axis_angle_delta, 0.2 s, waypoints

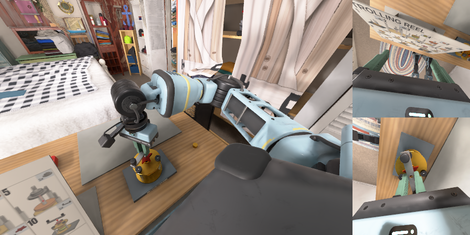R 437 -134 157, 0 1 -100, 90 44 1, 17. L 436 283 338, 0 0 -100, 0 -100 0, 110. Base. Head -42 39. Camera 177 -57 504, 58 -52 -63, -66 -75 0

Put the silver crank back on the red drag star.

right position: 0.0 0.0 -0.1; gripper: 0.9
left position: 0.0 0.0 0.0
base: 0.0 0.0 0.0
